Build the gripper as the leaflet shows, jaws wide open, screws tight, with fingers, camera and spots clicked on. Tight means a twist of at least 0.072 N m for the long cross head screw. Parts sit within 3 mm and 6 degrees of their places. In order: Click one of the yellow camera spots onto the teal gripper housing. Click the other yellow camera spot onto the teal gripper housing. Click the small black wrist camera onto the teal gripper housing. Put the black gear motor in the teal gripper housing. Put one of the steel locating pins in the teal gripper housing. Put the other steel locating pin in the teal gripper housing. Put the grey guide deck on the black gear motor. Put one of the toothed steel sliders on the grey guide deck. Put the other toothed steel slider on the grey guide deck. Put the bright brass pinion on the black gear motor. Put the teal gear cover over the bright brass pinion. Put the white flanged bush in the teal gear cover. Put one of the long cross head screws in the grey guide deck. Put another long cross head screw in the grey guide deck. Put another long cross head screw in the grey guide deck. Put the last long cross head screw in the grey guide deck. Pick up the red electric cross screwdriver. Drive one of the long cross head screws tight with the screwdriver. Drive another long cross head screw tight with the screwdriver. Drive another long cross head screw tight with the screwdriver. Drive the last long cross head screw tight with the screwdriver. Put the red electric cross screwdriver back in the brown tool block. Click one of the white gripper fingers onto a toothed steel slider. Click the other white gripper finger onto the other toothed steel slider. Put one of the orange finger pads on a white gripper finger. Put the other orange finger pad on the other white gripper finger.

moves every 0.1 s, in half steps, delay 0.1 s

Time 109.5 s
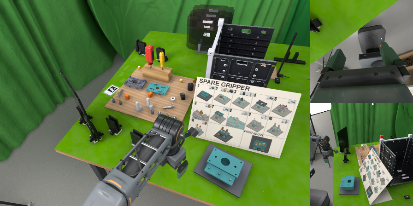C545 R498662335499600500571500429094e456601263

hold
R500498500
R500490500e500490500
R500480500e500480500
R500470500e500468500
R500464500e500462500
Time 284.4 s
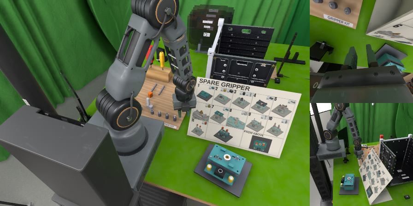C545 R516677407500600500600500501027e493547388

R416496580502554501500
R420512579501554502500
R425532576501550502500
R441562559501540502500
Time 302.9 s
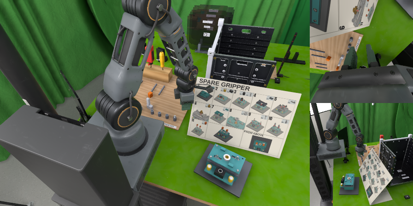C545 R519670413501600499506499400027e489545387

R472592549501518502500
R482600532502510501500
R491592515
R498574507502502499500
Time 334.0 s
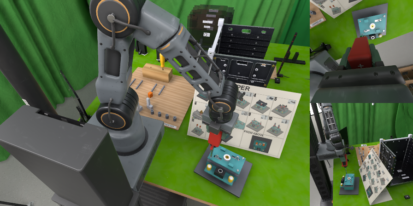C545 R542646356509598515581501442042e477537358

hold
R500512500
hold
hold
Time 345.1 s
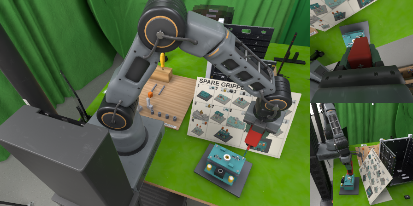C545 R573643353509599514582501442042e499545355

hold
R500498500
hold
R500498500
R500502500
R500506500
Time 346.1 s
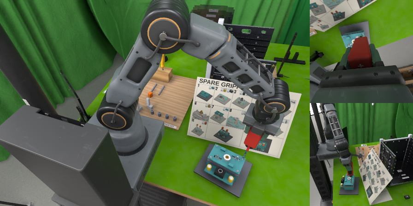C545 R573645353509599514582501442042e500546355

R500514500
hold
R500516500
hold
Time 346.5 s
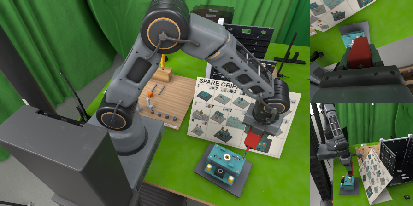C545 R573645353509598515582501442042e501546355

hold
hold
hold
hold
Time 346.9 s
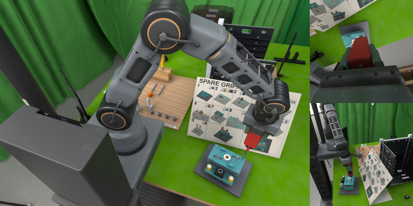C545 R573645353509598515582501442042e501546355

hold
hold
hold
hold
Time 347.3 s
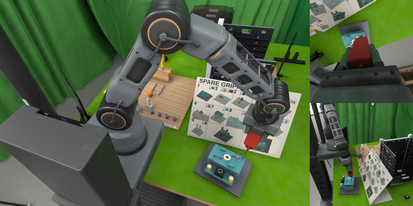C545 R573646353509598515582501442042e501546355

R501514502
hold
hold
hold
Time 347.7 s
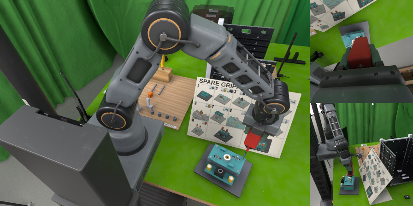C545 R573646353509598515581501442042e501546355

hold
hold
R500512500
hold
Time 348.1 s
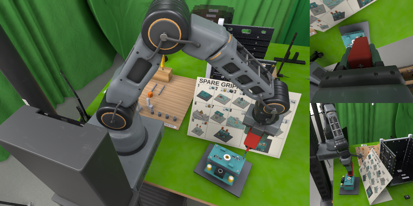C545 R573646353509599515582501442042e501546355

R500512500
hold
hold
hold
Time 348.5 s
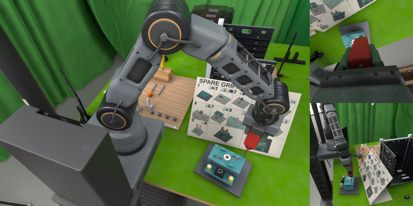C545 R573646353509598515582501442042e501546355

hold
R500510500
hold
hold
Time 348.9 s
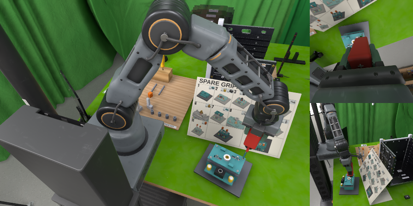C545 R573646353509598515582501443042e501547355

hold
hold
hold
R501512502
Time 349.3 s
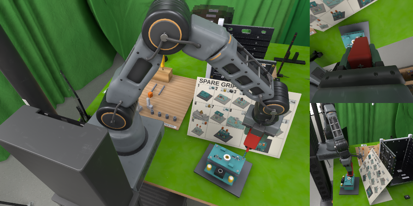C545 R573646353509598515582501443042e501547355

hold
hold
R500512500
hold
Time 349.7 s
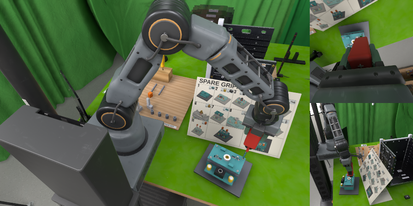C545 R573646353509598515583501444042e501547355

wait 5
R500506500498502501500
R500498500498500501500
R500478500
R495454503
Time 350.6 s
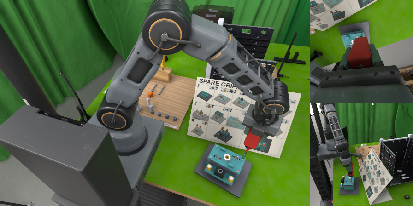C545 R573646353509599515583501444042e501547355

R468436521
R439446543500498500500
R421466560
R413484571500496500500
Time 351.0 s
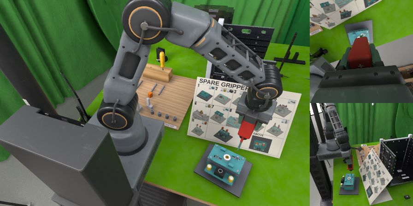C545 R565636359509599514583500444042e491541358

R411498578
R414504583
R417506586502496501500
R422506589
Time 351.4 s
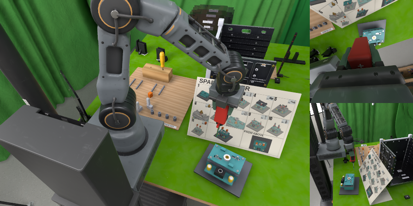C545 R547635375509599514584500445042e475536362

R425506592
R428506596500496500500
R433506599
R436504600502496501500
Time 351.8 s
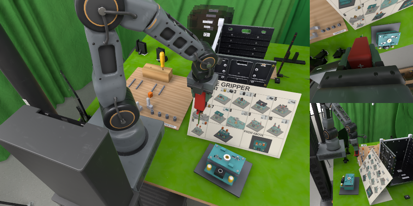C545 R531637395509599514585499447042e466535363

R440504601
R443504604502498501500
R446506608
R448506609501496502500
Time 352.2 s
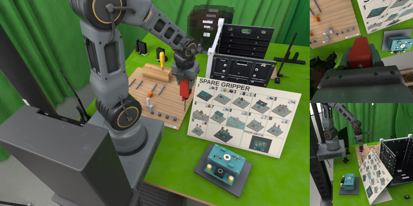C545 R519638416509599514586500449042e465535364

R450504608
R453504610502496501500
R455506611
R457506611502496499500
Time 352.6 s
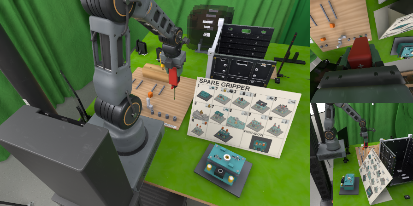C545 R509639438508599514587500451042e469536374

R459506610500496500500
R460504612
R462504614502498501500
R462506614502496501500
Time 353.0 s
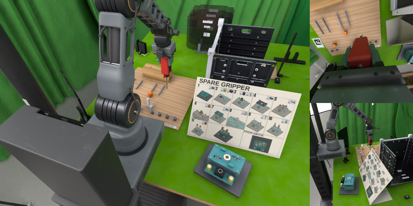C545 R500640461508599514588500452042e472541388

R464506613
R464506613500496500500
R464504613
R462504614502498499500
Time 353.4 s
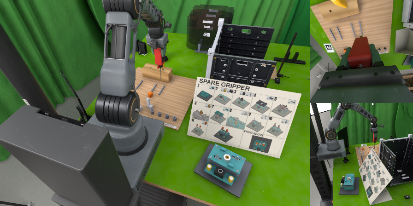C545 R493642485507599514589500455042e472549404

R462506614502498499500
R461508612502496499500
R461510612
R461512610
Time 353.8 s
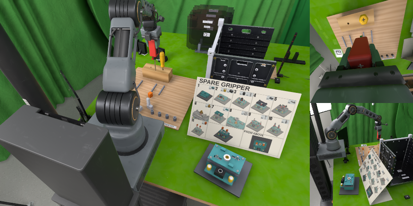C545 R485643508507599514590500456042e470563420

R465520594501498502500
R472528572
R486526539502498499500
R495516514
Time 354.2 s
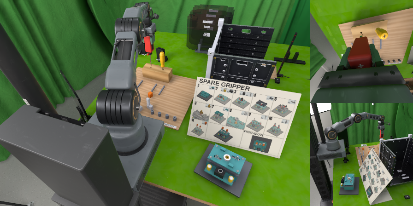C545 R478648526506599514590500457042e468585434

R500506500
hold
hold
R500496500
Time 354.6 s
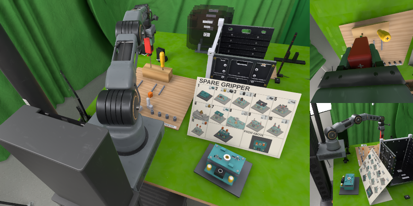C545 R478650526507599515591500458042e467589435

hold
hold
R500502500
R500506500
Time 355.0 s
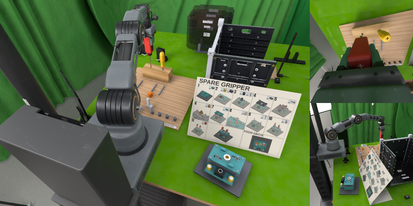C545 R478650527507599515591500458042e467589435

R500516500
R500524500
R500536500
R500544500
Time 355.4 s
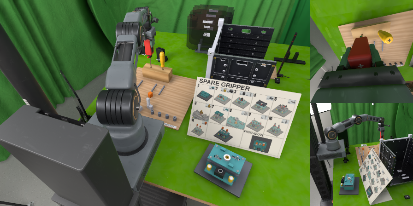C545 R478654527507599515591500457042e467590436

R500548500
R501546498
R501538498
R500526500
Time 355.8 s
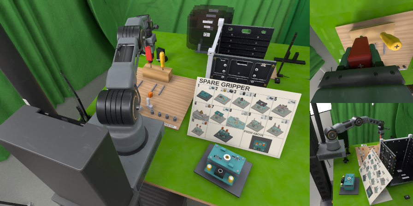C545 R478664527507599515591500457042e468594437

R500512500
hold
hold
R500502500500500500514
hold
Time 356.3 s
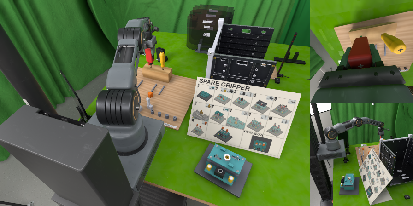C545 R478667527507599515590500457042e468596437

hold
hold
hold
hold
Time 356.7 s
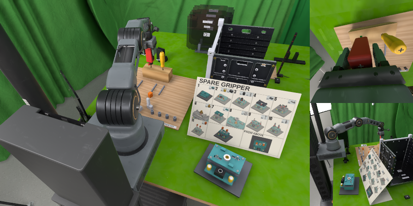C545 R478667527507599515590500457056e468596437

R500490500
R500472500
R500450500
R499432498
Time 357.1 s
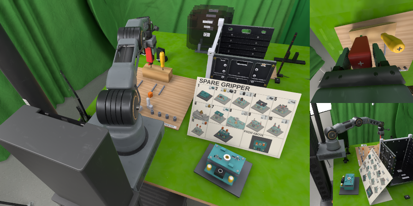C545 R478665527507599515590500457056e468595437

R497432482
R489444451497504503500
R482474424495506503474
R480508410494508502500
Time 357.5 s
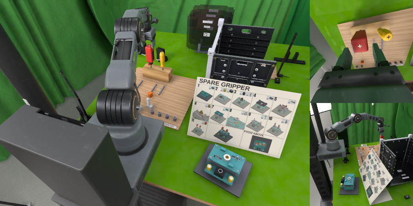C545 R477652522506599514590501457056e467582433

R479536404494508502500
R479546404495508503500
R477550405495508503500
R477550405495508503500
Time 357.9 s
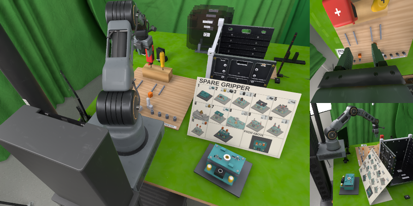C545 R473655505506599511588500452051e465566423

R479550406495508503500
R479550406493508504500
R479550406492508502500
R477550407494508502500
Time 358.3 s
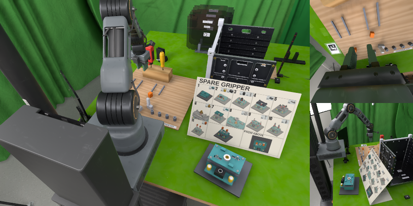C545 R468667483504600507584501446030e464559418

R477550407495508503500
R479550406495508503500
R480550408495508503500
R480548410495508503500
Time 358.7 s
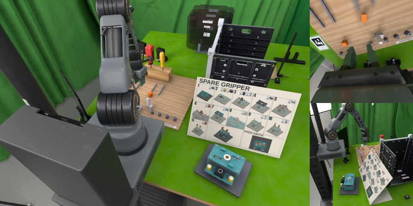C545 R464678463502600503581500441030e462557415

R481542420495506503500
R485534438497504503500
R492522461499504502500
R497508482
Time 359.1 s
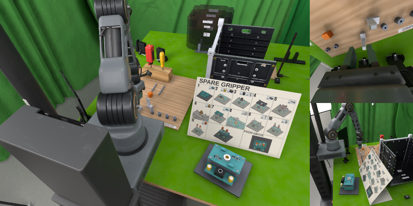C545 R460687446500600500578500438030e460557416

hold
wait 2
R501500502
hold
R501500502
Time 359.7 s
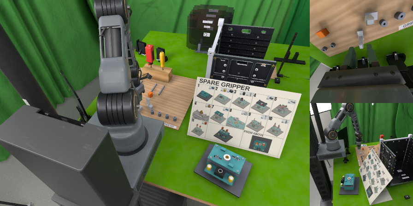C545 R459688444500600500578500437030e460558416

hold
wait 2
R500514500
R500530500
R500552500
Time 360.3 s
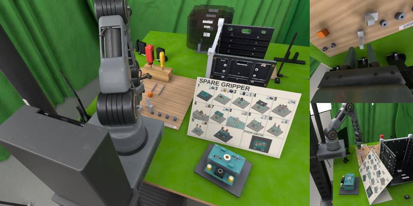C545 R459688444500600500578500437030e460558417

R500564500
R500564500
R500550500
R500528500
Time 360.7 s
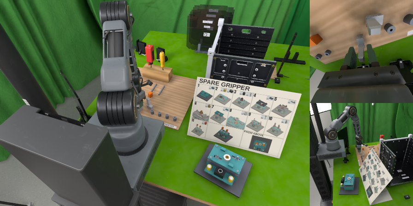C545 R459701444500600500577500437030e460568425

hold
hold
R499498498500500500470
hold
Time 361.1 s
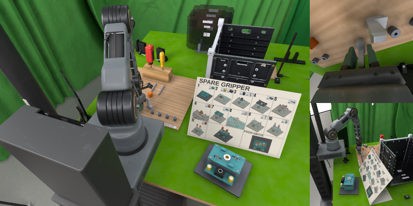C545 R459704444500600500578500437030e460571427

R500500500
hold
hold
hold
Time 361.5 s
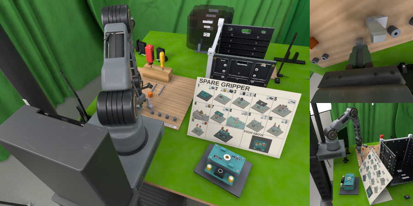C545 R459704444500600500578500437012e460571427

hold
hold
R500482500
R500460500
R504430499
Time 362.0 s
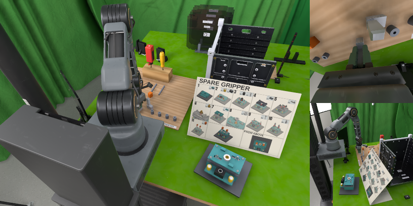C545 R459702444500600500578500437011e460570427

R511410495
R526398489
R542402478
R562420467498498499500
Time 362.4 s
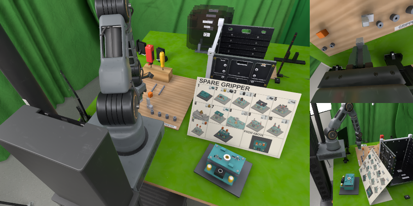C545 R463683443500600500578501437011e462556415

R580440458
R594466450500498500500
R599486445
R600498440
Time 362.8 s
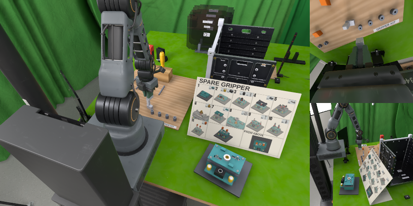C545 R480672434499600500578501438011e470546400

R598500439499498498500
R596502435
R594502434
R593502430498498499500
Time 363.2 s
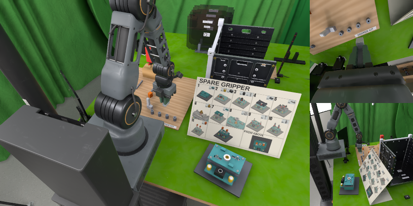C545 R500672421499600501579501439011e480545393

R592502426
R590502424
R587502423499498498500
R584502420
